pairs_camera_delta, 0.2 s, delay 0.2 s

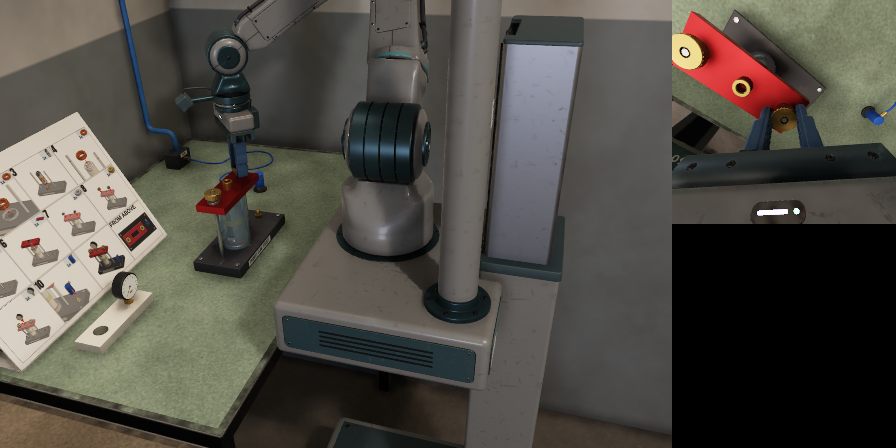R -189 -111 1215, 2 86 51, -42 -45 79, 27. Base. Camera 671, -5 -86 -50

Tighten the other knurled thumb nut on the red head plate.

position x=+4 y=+1 z=+0 rotation rx=+1.1 ry=+44.8 rz=+25.7 grip=-6 | base forward=+0 left=+0 turn_left=+0.0
